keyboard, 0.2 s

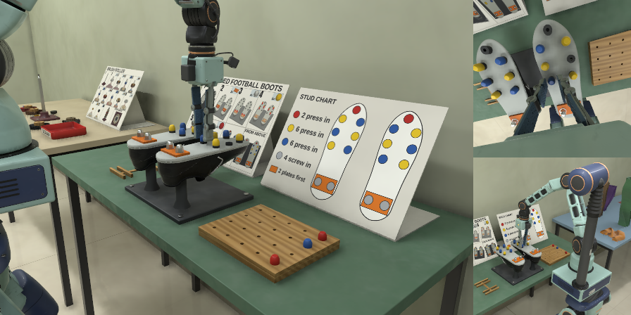R -83 235 975, -1 100 0, 64 1 -77, 27. Base. Camera 404, 0 30 95, 100 0 0

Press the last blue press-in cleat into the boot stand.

> d1 r16 s1
